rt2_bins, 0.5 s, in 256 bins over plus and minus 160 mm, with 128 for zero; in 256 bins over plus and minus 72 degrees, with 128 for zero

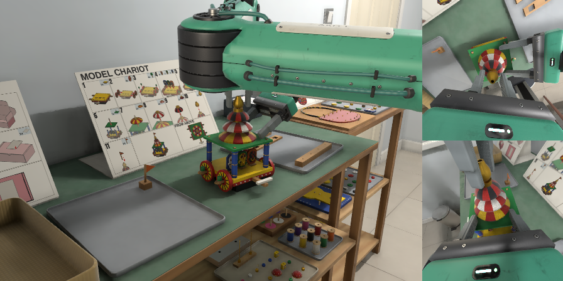R 609 -14 130, 26 81 -52, 95 -30 0, 75. L 623 31 209, 0 0 -100, -70 -72 0, 36. Base. Camera 129 815 436, 56 -76 -33, -81 -59 0

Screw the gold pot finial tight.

0 128 128 128 128 128 128 82 128 128 128 128 128 234 171 128 128 128
